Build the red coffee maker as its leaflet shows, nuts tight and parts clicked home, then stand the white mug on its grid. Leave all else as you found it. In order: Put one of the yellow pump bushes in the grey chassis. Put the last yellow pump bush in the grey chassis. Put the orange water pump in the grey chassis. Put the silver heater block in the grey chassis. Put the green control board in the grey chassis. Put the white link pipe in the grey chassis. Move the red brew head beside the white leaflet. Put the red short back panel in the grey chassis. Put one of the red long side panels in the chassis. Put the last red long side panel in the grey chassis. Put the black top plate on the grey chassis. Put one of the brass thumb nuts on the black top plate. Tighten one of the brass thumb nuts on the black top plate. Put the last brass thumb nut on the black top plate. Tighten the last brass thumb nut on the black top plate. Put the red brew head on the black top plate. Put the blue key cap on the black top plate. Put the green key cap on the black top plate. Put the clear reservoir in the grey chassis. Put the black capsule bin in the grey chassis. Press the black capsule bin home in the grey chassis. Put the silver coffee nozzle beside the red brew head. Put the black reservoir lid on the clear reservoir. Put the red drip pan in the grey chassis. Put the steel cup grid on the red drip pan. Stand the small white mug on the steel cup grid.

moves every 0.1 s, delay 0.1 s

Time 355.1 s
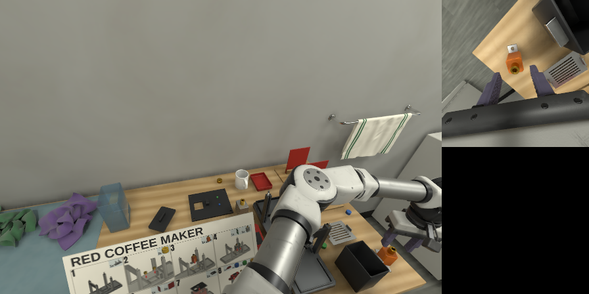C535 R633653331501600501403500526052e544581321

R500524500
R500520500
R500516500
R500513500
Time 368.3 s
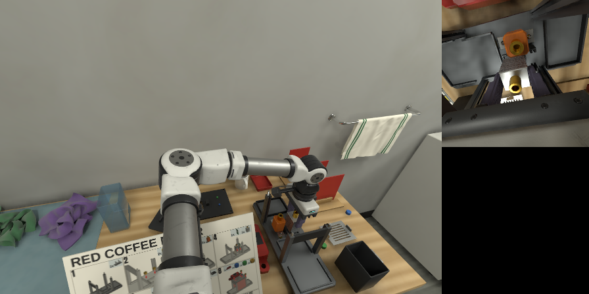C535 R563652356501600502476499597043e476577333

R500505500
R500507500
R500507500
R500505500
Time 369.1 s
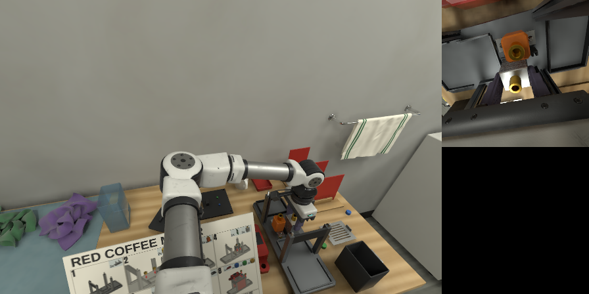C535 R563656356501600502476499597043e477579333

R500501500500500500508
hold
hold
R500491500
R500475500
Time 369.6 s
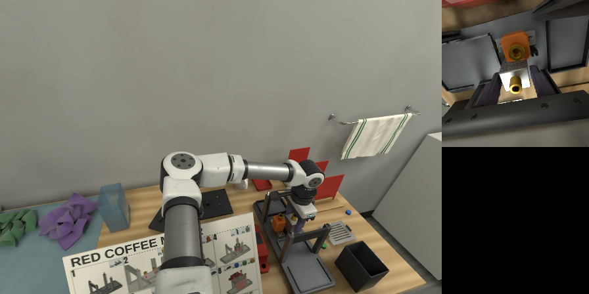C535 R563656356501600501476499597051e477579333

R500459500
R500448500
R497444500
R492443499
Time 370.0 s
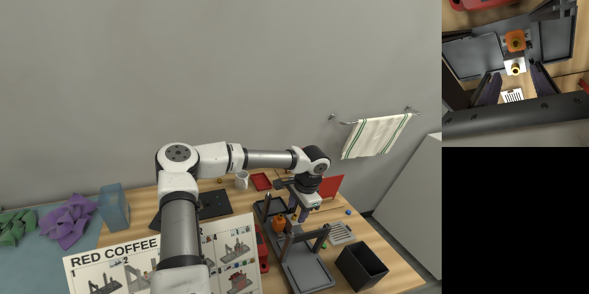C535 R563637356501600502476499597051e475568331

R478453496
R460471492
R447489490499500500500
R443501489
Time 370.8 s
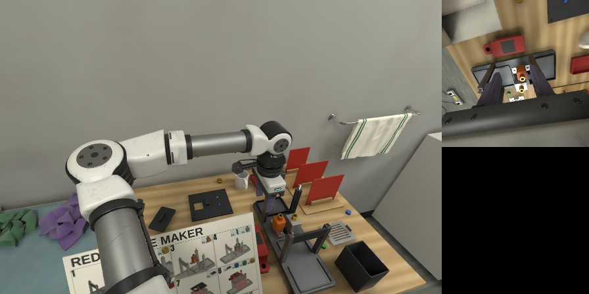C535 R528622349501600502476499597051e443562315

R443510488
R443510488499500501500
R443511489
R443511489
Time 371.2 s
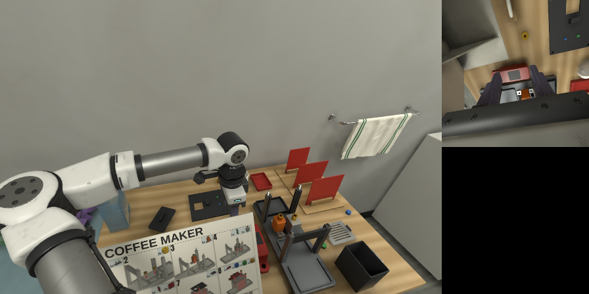C535 R500628344501600501476499597051e421567293

R443510489
R442510489
R443510489
R443511489
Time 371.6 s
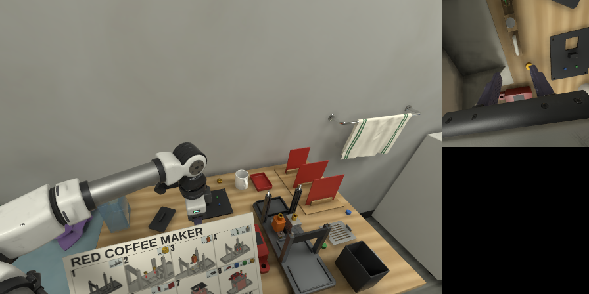C535 R475632339501600501476499597051e410570271

R446512490500500501500
R451514490
R460517492
R473520495
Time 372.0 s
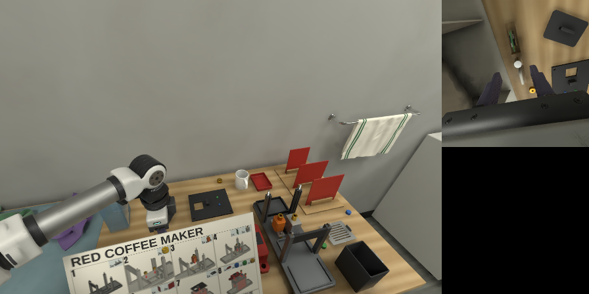C535 R455637334500600501476499597051e407573258

R485517497
R494508499
hold
hold
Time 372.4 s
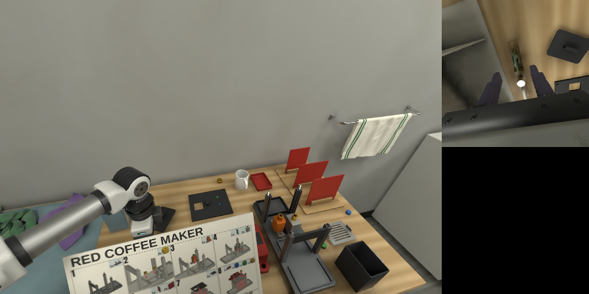C535 R447643333500600500476499597051e406576252

R500500500500500500471
hold
hold
hold
hold
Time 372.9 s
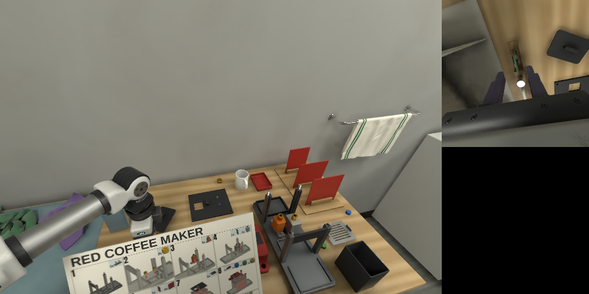C535 R447643333500600500476499597031e406576252

hold
R501502500e500504501
R501512500e500510503
R500522501
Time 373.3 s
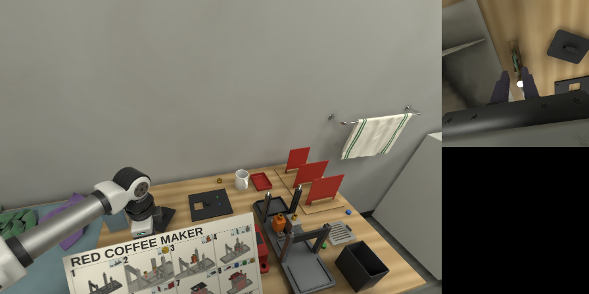C535 R447644333500600501476499597022e406577252

R500525501
R500523501
R500518500
R501515500
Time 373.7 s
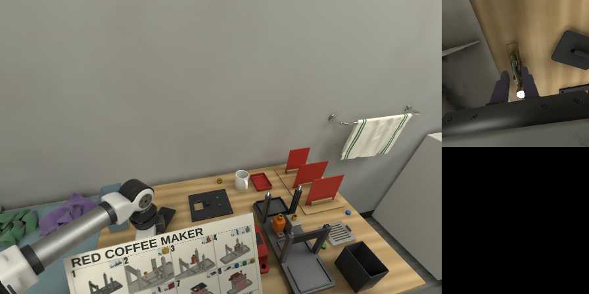C535 R447656333500600500476500597022e406584253

R501508500
R500503500
hold
hold
R500499500500500501478
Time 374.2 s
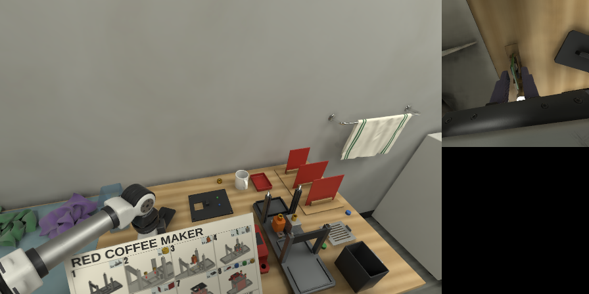C535 R447658333500600500476499597022e406585254

hold
R500500500
hold
hold
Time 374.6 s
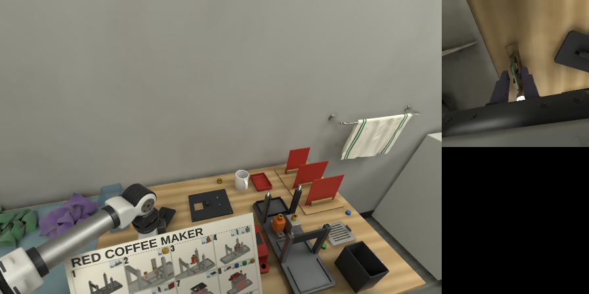C535 R447658333499600500476499597017e406584254

hold
R500499500
R500492500
R500484500
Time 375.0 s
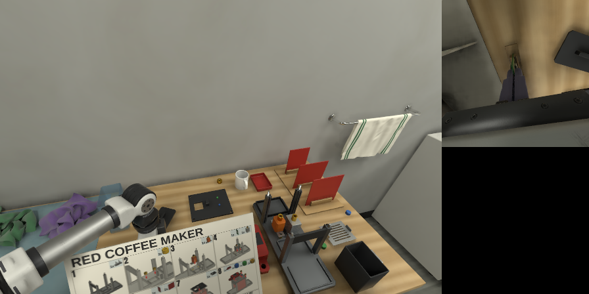C535 R447657333499600500476499597001e406584254

R500478500
R500476500
R500484500
hold
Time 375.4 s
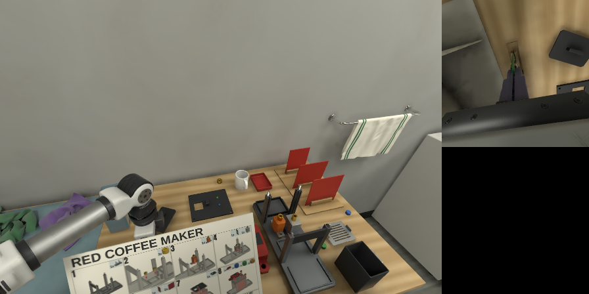C535 R447648333499600501476499597001e406579253

hold
hold
R503483501
R509466503
R524460507
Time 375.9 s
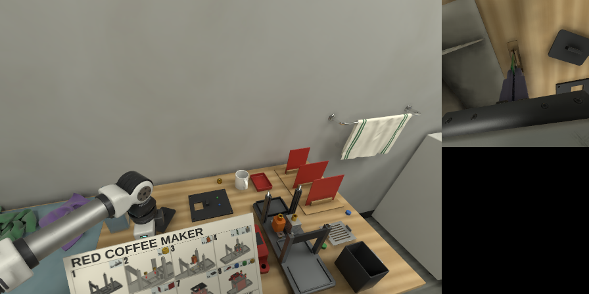C535 R448645333499600501476499597001e406578253

R540464511
R550473514
R555481516
R557486516
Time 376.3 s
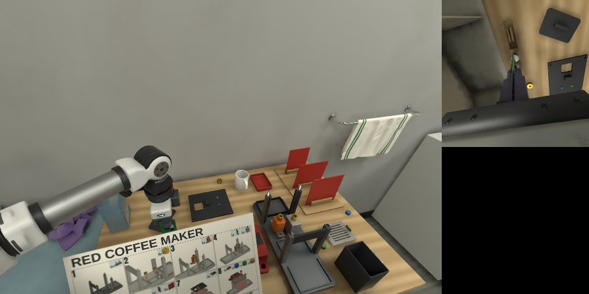C535 R463630338499600501476499597001e409569265

R558488517
R559489517500500499500
R558488517
R558488516
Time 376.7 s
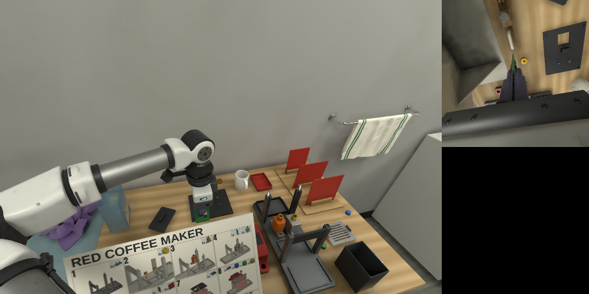C535 R488624345499600501476499597001e419564288

R558488516e538494545
R558489517
R558489517
R559488517
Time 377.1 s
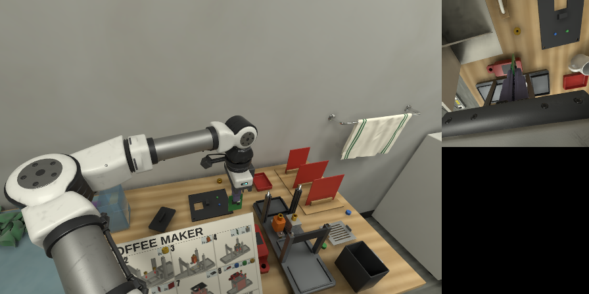C535 R514619352500600500476500597001e435560307

R559488517
R559491517
R558496517
R553511515
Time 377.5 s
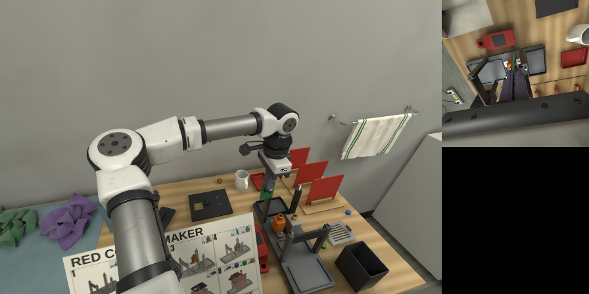C535 R539614360500600500476500597001e457558322

R545528513
R530542509
R515549505
R505545502
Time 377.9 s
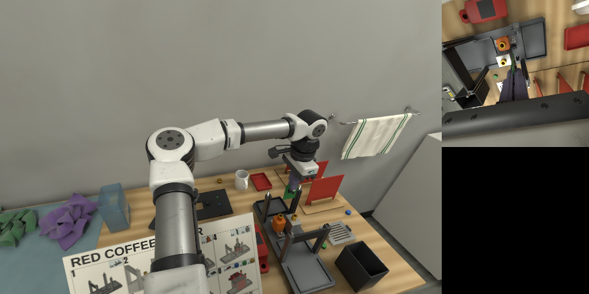C535 R560627365500600500476500597001e476566331

R501537501
R500528500
R499522500
R499512500
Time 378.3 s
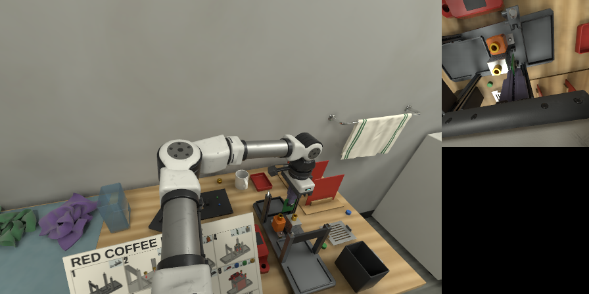C535 R560642366500600501476500597001e477572332

hold
hold
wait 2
R500504500
R500509500
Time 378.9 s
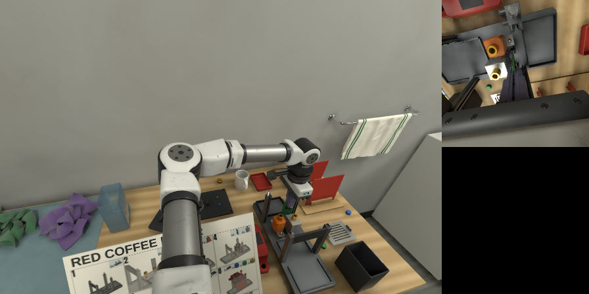C535 R560644366500600501476499597001e477573332

R500510500
R500507500
R500504500
hold
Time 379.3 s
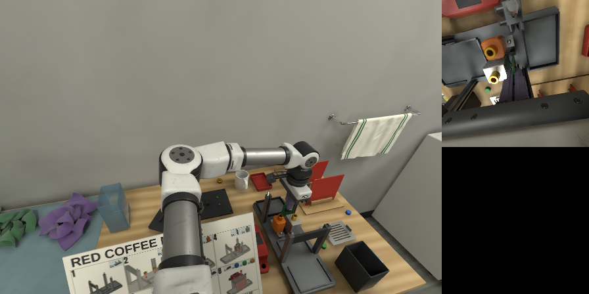C535 R560647366500600501476499597001e477575333

hold
hold
R500505499
R500511499
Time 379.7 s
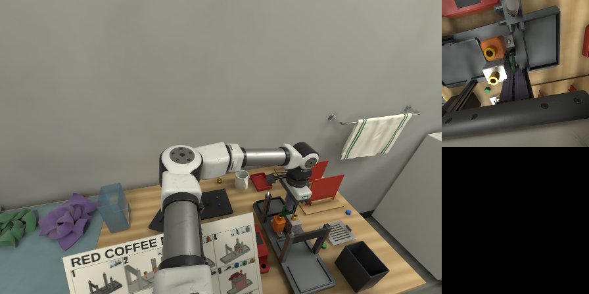C535 R560648366500600501476499597001e477575333

R500514500
R500512500
R500509500
R500506500
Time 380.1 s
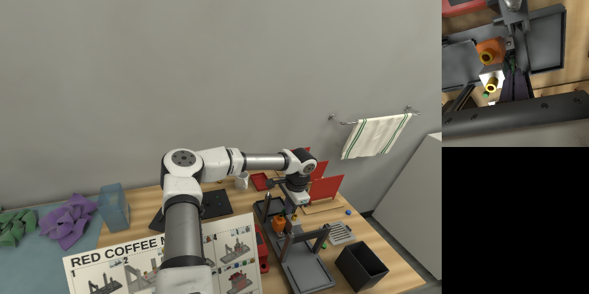C535 R560653366500600501476499597001e477577333

hold
hold
R500502500500500500510
R499502500500500500509
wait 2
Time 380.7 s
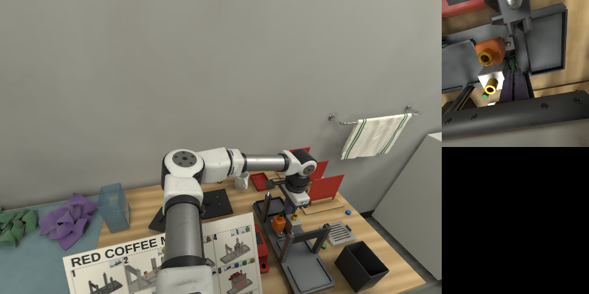C535 R560654366500600501476499597010e477578333

R500502500
hold
R500493500
R500478500
R492469508
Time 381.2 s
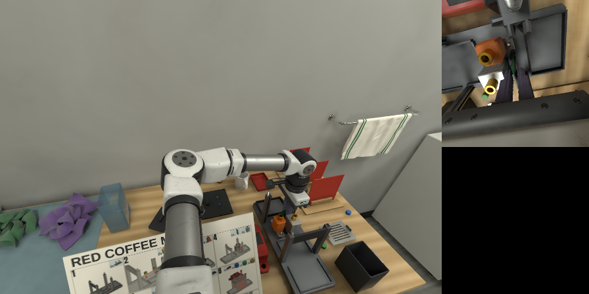C535 R560653366500600501476499597010e477577333

R479472520
R477484523
R487494513
hold
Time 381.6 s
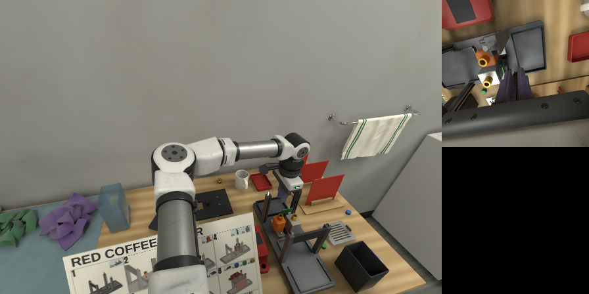C535 R554642372500600501476499597010e473572332

hold
hold
R480500512500500500518
R459500521
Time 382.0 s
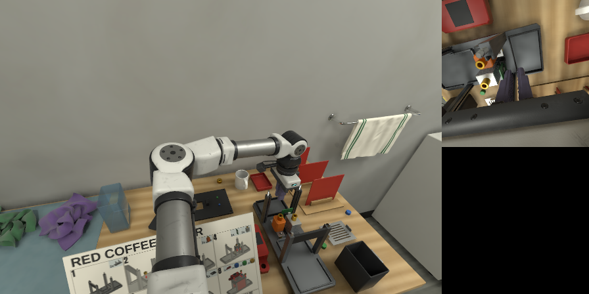C535 R553642373500600501476499597010e473572331

R447501512
R445501495
R447501481
R449501473
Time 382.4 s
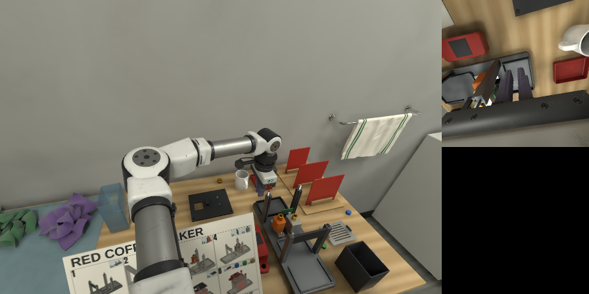C535 R532642377500600501476499597010e458572326

R451501469
R452501467
R453501466e457498462
R452501466
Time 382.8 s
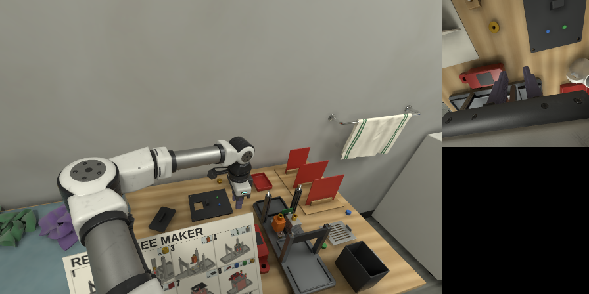C535 R508643362500600501476499597028e433569308

R452502467
R453503468
R457505470
R462508473
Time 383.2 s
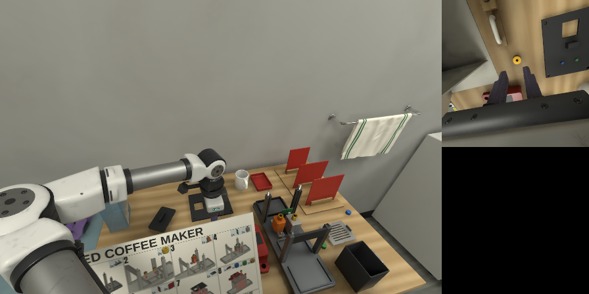C535 R488644348500600501476499597028e418568288

R472513480
R482517487
R491512494
hold
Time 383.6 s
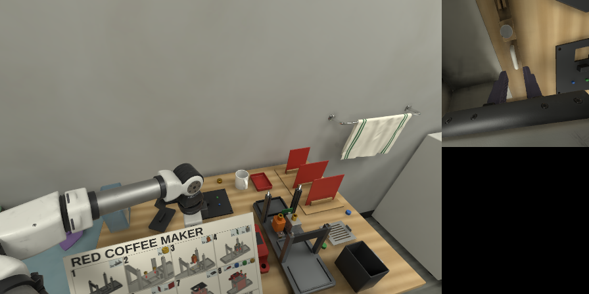C535 R477649341500600501476499597028e414570279

hold
R500500500
R500502500
R500512500
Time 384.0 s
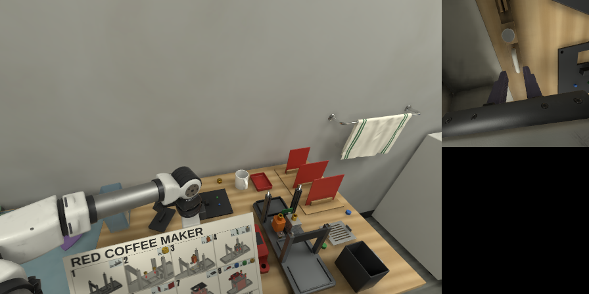C535 R477650340500600501476499597028e413570279

R500522501
R499525501
R500522501
R500518500
